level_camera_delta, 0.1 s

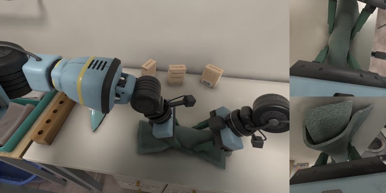R 170 432 201, -56 82 9, -15 1 -99, 57. L 106 432 211, 49 87 -8, -15 0 -99, 57. Base. Head 9 49. Camera 1281, 0 75 66, 100 0 0

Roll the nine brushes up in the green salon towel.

R500500500500500500498 L500500500500500500498 B500500500 E501500
